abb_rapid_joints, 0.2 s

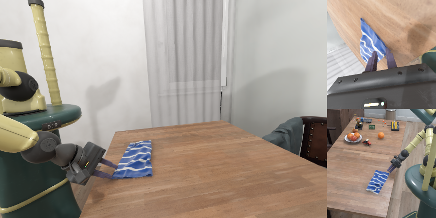R joints 47 75 45 128 50 0 -67, 426 110 36, 9 71 -69, -8 -69 -72, 24. Torso joints 679. Camera 847 -145 339, -57 80 -21, 82 57 -5
MoveAbsJ [46.5,74.7,45.2,128.3,49.5,0.3,-67.4], vmax, fine, tool0;
g_MoveTo 24.2;
Set_torso [679.1];

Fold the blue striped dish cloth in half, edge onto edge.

MoveAbsJ [46.9,71.5,43.7,128.8,49.5,3.6,-66.8], vmax, fine, tool0;
